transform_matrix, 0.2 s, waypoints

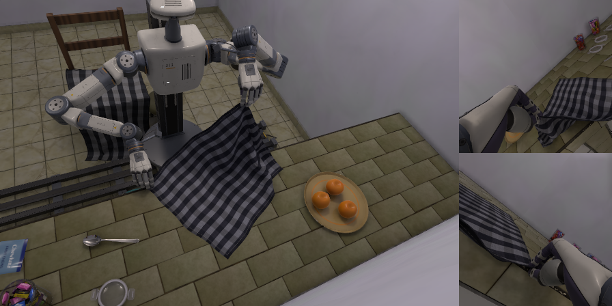R 603 -278 10, 53 0 -85, 85 0 53, 0, tips 15 42 125, 22 55 127, 4 56 125, -12 49 121, -28 50 109. L 567 106 330, 20 -3 -98, -96 17 -21, 0, tips 13 -45 124, 21 -50 126, 4 -52 126, -12 -47 122, -27 -49 109. Camera 1170 -318 1044, -48 33 -82, 40 91 13
right matrix: 0.005 0.845 0.534 0.603 1.000 -0.004 -0.003 -0.278 0.000 0.534 -0.845 0.010; gripper: 0.000; thumb: 0.015 0.042 0.125; index: 0.022 0.055 0.127; middle: 0.004 0.056 0.125; ring: -0.012 0.049 0.121; little: -0.028 0.050 0.109
left matrix: -0.172 -0.964 0.203 0.567 -0.985 0.168 -0.034 0.106 -0.001 -0.206 -0.979 0.330; gripper: 0.000; thumb: 0.013 -0.045 0.124; index: 0.021 -0.050 0.126; middle: 0.004 -0.052 0.126; ring: -0.012 -0.047 0.122; little: -0.027 -0.049 0.109

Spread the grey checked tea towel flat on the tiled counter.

right matrix: 0.004 0.849 0.528 0.604 1.000 -0.003 -0.002 -0.278 -0.001 0.528 -0.849 0.005; thumb: 0.016 0.050 0.122; index: 0.021 0.045 0.124; ring: -0.012 0.048 0.121
left matrix: -0.172 -0.964 0.202 0.568 -0.985 0.169 -0.034 0.105 -0.001 -0.204 -0.979 0.330; thumb: 0.020 -0.077 0.106; index: 0.019 -0.030 0.116; middle: 0.005 -0.041 0.120; ring: -0.012 -0.048 0.122
